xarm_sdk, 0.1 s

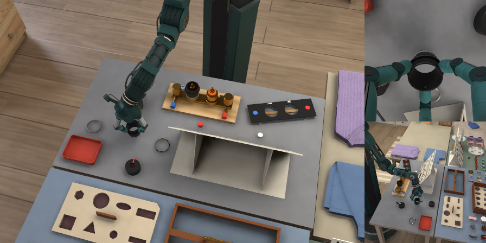R 528 196 82, 0 -1 -100, -99 13 -1, 45, tips 0 -31 152, 27 16 152, -27 16 152. Base. Camera 807 928 1321, -30 -43 -85, -79 61 -3
arm.set_servo_cartesian([527.7, 195.8, 82.0, -179.7, -0.3, -97.4])
arm.set_gripper_position(261)
arm.move_thumb(0.0, -30.7, 151.7)
arm.move_index(27.0, 15.6, 151.9)
arm.move_middle(-27.0, 15.6, 151.9)
base.move(0.0, 0.0, 0.0)

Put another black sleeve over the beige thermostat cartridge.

arm.set_servo_cartesian([484.1, 202.7, 98.9, -180.2, -0.3, -95.9])
arm.set_gripper_position(177)
arm.move_thumb(0.0, -20.3, 148.9)
arm.move_index(14.1, 8.2, 147.4)
arm.move_middle(-14.1, 8.2, 147.5)
